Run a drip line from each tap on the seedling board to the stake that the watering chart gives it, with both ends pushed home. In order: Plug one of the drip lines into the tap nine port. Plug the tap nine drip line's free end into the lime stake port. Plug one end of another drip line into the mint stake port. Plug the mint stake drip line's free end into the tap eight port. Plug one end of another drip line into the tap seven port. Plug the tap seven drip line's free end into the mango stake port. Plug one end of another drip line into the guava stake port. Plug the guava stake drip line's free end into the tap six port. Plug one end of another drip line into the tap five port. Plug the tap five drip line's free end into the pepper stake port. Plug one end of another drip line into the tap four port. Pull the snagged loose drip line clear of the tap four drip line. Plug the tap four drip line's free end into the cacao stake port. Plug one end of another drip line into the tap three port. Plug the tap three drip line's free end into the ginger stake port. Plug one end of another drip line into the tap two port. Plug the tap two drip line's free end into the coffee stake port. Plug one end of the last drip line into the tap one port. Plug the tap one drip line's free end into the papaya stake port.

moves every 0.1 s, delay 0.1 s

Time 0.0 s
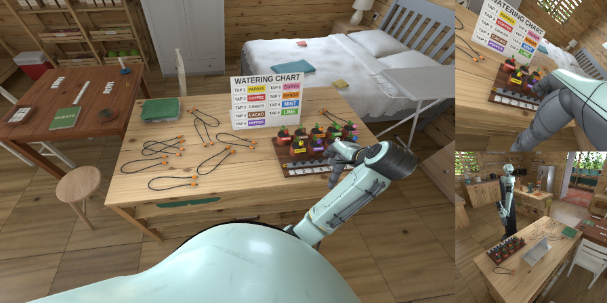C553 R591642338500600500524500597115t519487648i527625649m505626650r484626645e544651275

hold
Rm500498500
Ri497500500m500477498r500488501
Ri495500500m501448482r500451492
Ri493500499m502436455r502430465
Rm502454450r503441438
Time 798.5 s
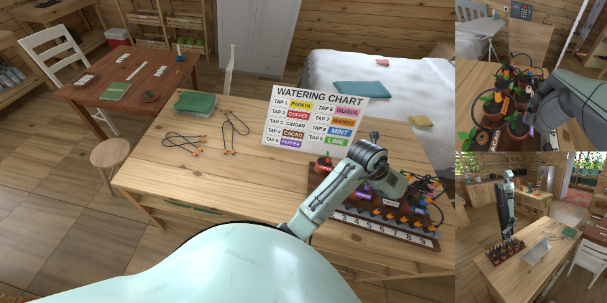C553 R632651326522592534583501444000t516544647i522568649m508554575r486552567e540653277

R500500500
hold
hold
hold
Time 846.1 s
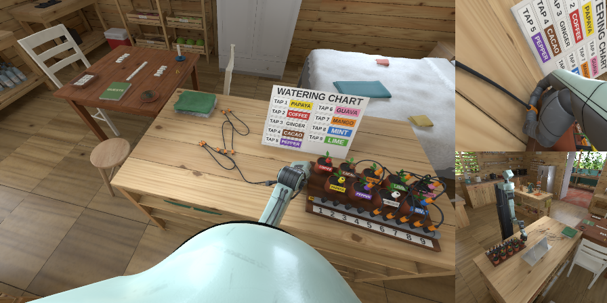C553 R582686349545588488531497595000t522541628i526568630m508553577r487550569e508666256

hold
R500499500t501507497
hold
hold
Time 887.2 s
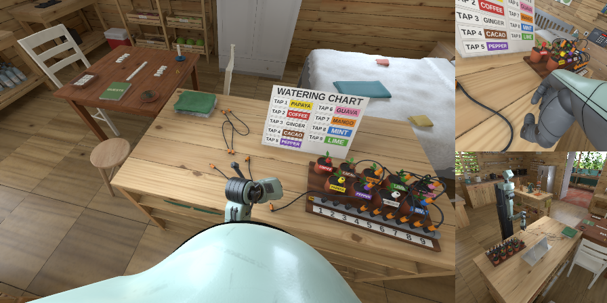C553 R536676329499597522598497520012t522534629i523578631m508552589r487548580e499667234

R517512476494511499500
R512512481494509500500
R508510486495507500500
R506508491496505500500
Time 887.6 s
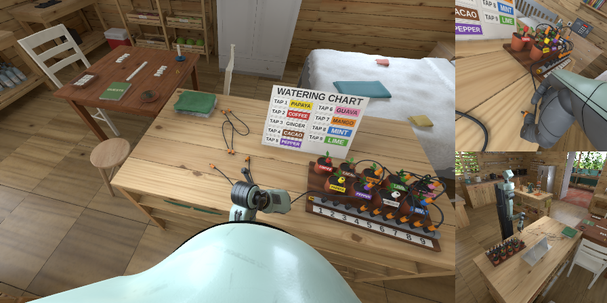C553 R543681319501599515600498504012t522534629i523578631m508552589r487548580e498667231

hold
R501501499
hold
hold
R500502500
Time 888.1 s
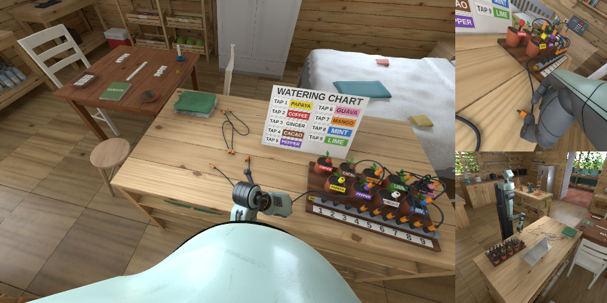C553 R544682317502599512600498501012t522534629i523578631m508552589r487548580e498667231

R500504501
R501505501501500499500
R501506501
R500508501501500500500
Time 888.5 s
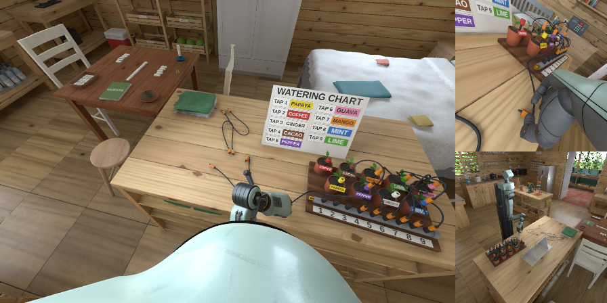C553 R545684317503599513600497501012t522534629i523578631m508552589r487548580e498667230

R499509501
R500508500501500500500
R500507500
R501506500
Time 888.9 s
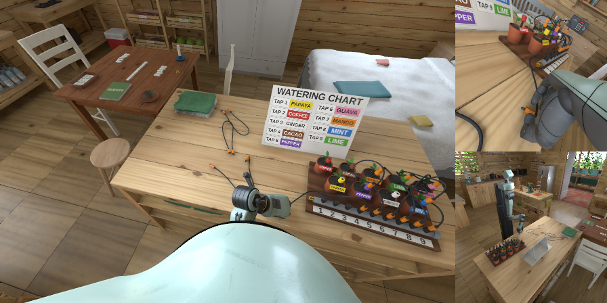C553 R544688317502599514600497501012t522534629i523578631m508552589r487548580e497666228

R501504500
hold
hold
hold
R499500499
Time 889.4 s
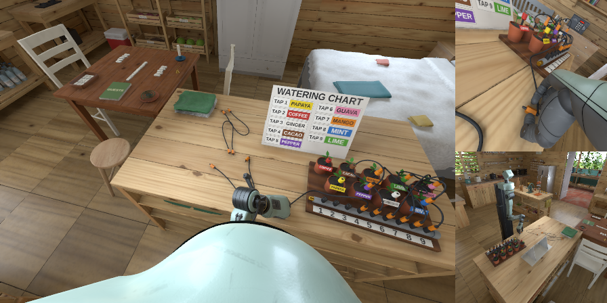C553 R545689318503599514600497501012t522534629i523578631m508552589r487548580e497666227

R498501498
R498501498
R499501499
R500501500
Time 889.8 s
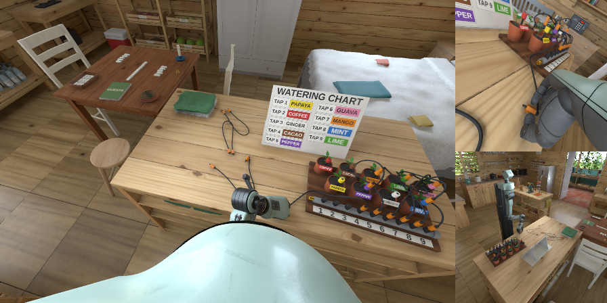C553 R544690317503599514600497501012t522534629i523578631m508552589r487548580e497666226

R500502500
hold
R500501500
hold
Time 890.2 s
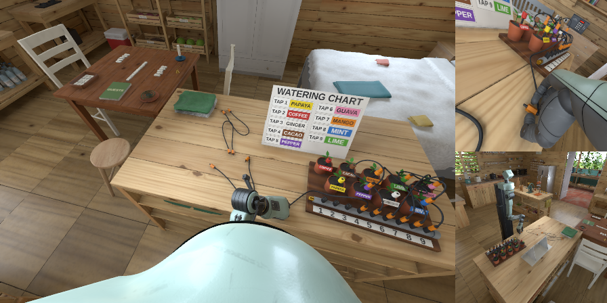C553 R544690317503599514600497501011t522535629i523578631m508552589r487548580e497666226

hold
hold
hold
Rt500503500i500496500
Rt500504500i501495500
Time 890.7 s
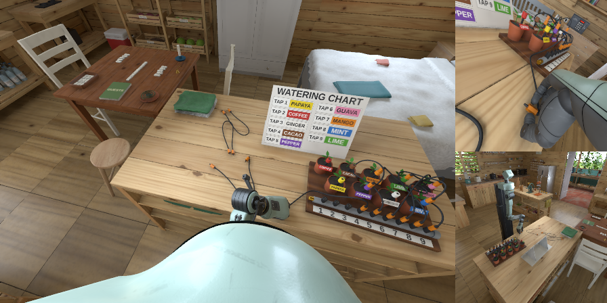C553 R544690317502599514600497501011t522535629i523578631m508552589r487548580e497666226

Rt500504500i501495500
Ri501495500
R500501500t500502500i500495500
Rt500497500i500499499
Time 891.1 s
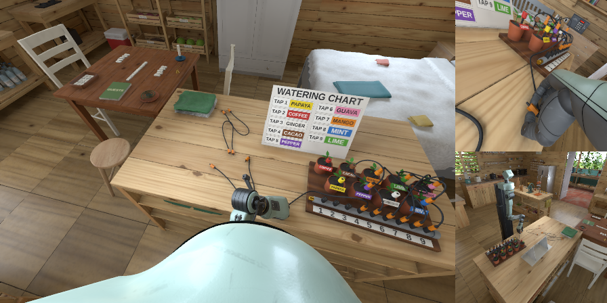C553 R544690317502599514600497501005t522538629i524573631m508552589r487548580e497666226

Rt500501499i500497498m500500499r500500499
Rt500504498i501495497m500500496r500500497
Rt501505499i501494498r500500496
Rm500500496
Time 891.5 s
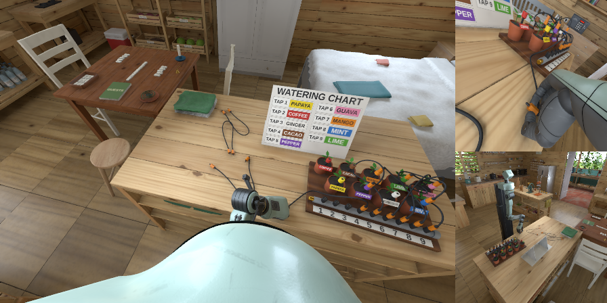C553 R544690317502599514600497501003t522539628i524570630m508552588r487548578e497666226

R500501500t501505499i501496499m500500496r500500497
Rr500500497
Ri500495498m500500496r500500497
Rt500506498m500500496r500501497
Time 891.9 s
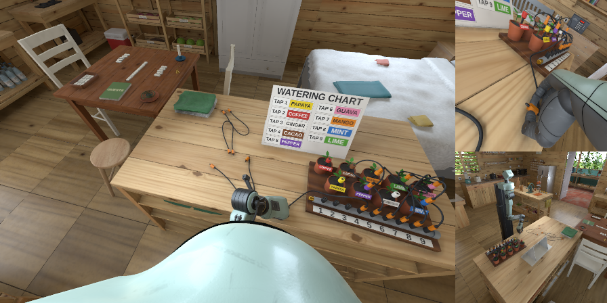C553 R544690317503599514600497501002t523539628i525568630m508552583r487548574e497666226

Rr500501497
Rm501500497r500501497
hold
Rm500501498r500501498
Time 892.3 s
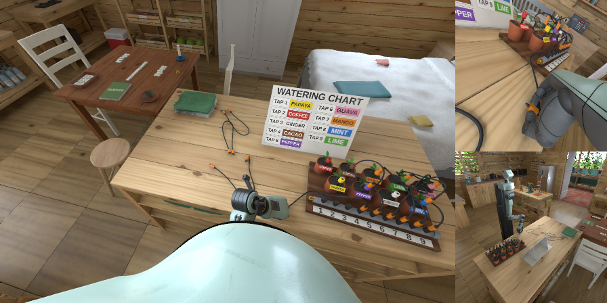C553 R544690317503599514600497501001t522540628i525568629m508552578r487549570e497666226

hold
hold
Rm500501499r500501499
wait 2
R501499500t501510496i501491496m500500501r500500501
R501496500t502516493i503486493
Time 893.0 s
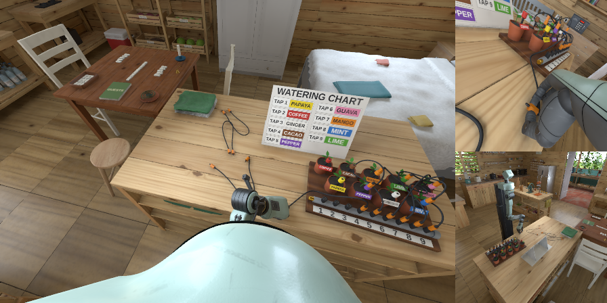C553 R544690317503599514600497501002t522540628i525568629m508554576r487551568e497666226

R500493501t502517492i503485492
R501492501i502485492r500500499
R501489503t503517492i500485492m500500499
R501488504t504517492
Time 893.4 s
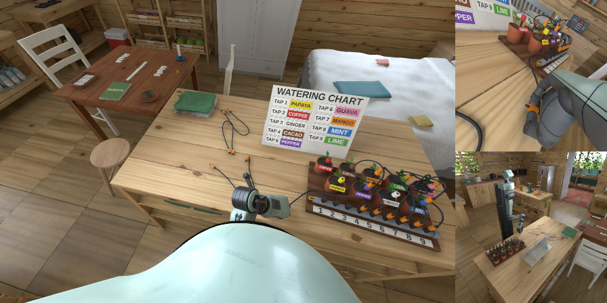C553 R544687317503599514600497501000t520541628i527567629m508554577r487551568e497666227

R501492503
hold
hold
hold
R501496502501498500500
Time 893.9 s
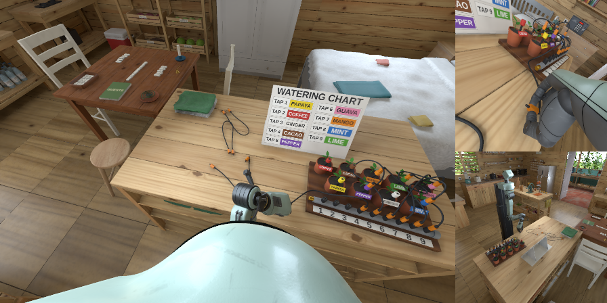C553 R545684318503599514600497501001t520541628i525567630m508554576r487551568e498667230

R503491505501495500500
R506487508501492500500
R508484511502490500500t504516493i502486493r500501500
R510479513502488499500
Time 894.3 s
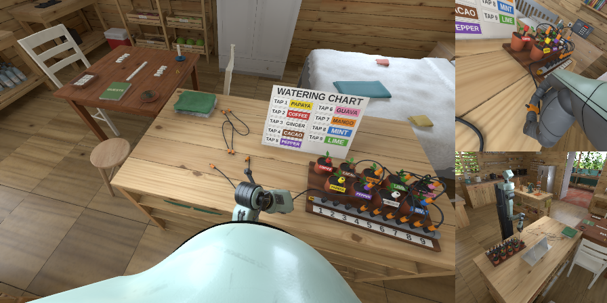C553 R546681320501599515600497508001t520541628i525567630m508554576r487551568e498667232

R512476514502486498500
R512476514502486497500
R511476514503486496500
R511477513502486495500i498487493
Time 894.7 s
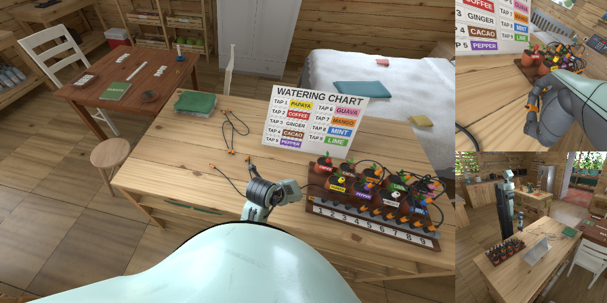C553 R551671327500598518596494528000t520541629i530566630m508554576r487552567e498667238

R511477512502486494500
R512478511502486493500
R513478509502487492500
R514477507502488492500
